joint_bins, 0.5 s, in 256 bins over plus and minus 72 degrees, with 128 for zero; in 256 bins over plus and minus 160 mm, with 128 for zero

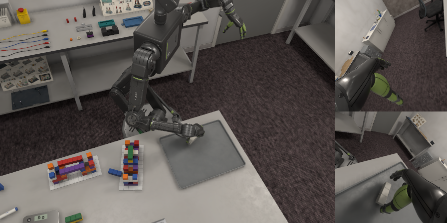R joints 5 36 -5 99 70 -82 -63, 388 -265 55, 0 0 -100, 29 96 0, 87, tips 15 -5 124, 24 97 126, 7 98 125, -10 40 66, -21 39 60. L joints 19 71 13 134 73 -98 38, 368 344 366, 0 0 -100, -100 0 0, 96, tips 15 12 123, 21 -106 124, 4 -106 125, -13 -107 122, -28 -104 102. Torso joints 446. Base. Camera 542 -1142 1469, -21 55 -81, 90 42 6

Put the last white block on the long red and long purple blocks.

126 124 127 120 125 133 120 230 128 128 128 128 128 128 128 128 128 128 128 128 128 128 128 128 128 128 128 128 128 128 255 128 128 128 128 128 128 128 128 128 128 128 128 128 128 128 128 128 128 128
